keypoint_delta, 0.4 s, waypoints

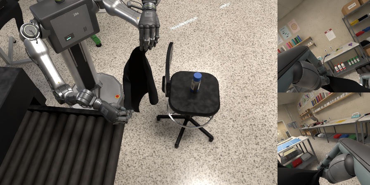R -112 1017 580, 79 56 25, 40 -15 -91, 0, tips 14 48 148, 26 58 149, 5 58 149, -15 58 145, -33 59 130. L -27 712 747, -11 83 -54, -1 54 84, 0, tips 17 -47 149, 25 -61 150, 5 -57 150, -15 -57 145, -33 -60 130. Camera 2145, -5 82 57, 100 7 0

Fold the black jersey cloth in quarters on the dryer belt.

R509527567519438533523443524t505517494i498491497m500496499l500500500 L545435516493487480490483482t502481493i500510496m500505498r500500500l501499500
